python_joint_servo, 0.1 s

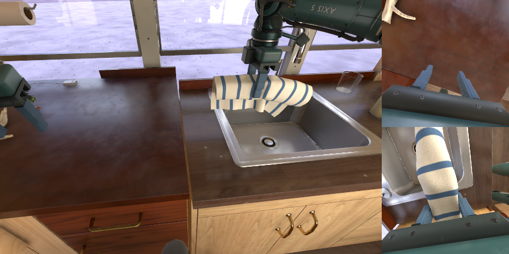R joints 115 30 -108 67 -69 94 -57, 564 -220 1096, 0 0 -100, -100 -1 0, 51. L joints 143 66 -121 119 -76 90 -121, 402 301 1115, 24 5 -97, 19 -98 0, 60. Torso joints 388. Base. Camera 115 -7 1327, 78 -6 -63, -8 -100 0
right.servo_j([2.009, 0.530, -1.888, 1.162, -1.200, 1.641, -0.996])
right.gripper.move(0.051)
left.servo_j([2.504, 1.147, -2.114, 2.081, -1.324, 1.564, -2.108])
left.gripper.move(0.060)
torso.move(0.388)
base.move(0.000, 0.000, 0.000)

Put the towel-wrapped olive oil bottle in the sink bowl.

right.servo_j([2.012, 0.528, -1.887, 1.162, -1.199, 1.644, -0.994])
right.gripper.move(0.041)
left.servo_j([2.505, 1.150, -2.115, 2.082, -1.325, 1.565, -2.109])
base.move(-0.001, -0.033, 0.005)
